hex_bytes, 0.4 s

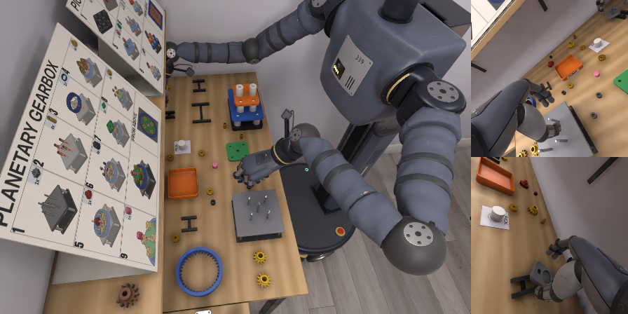R -273 857 797, -10 99 -7, -49 -11 -86, 64, tips 15 7 124, 24 86 125, 6 86 126, -10 40 66, -22 39 60. L 73 743 435, 0 100 0, 100 0 9, 40, tips 15 -19 124, 23 -74 125, 7 -73 125, -10 -40 66, -21 -39 60. Base. Camera 1710, 2 83 56, 100 -3 0

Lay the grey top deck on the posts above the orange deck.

7017F68887F57FE7E053E800800800800800800800800800800800800800800800800800800800800800963800800800800800800800800800800800800800800800800800800
